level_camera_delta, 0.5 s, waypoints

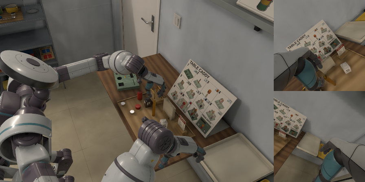R 161 785 475, 0 100 0, 96 0 28, 119, tips 21 -13 152, 30 130 154, 6 130 155. L 106 929 1000, 0 100 0, -97 0 -23, 32, tips 21 -32 153, 33 -84 155, 9 -85 154. Camera 1122, 0 67 74, 100 0 0

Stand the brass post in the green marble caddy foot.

R501500501500500500500t500500500 L499573500500501500501t500500500i500500500m500500500
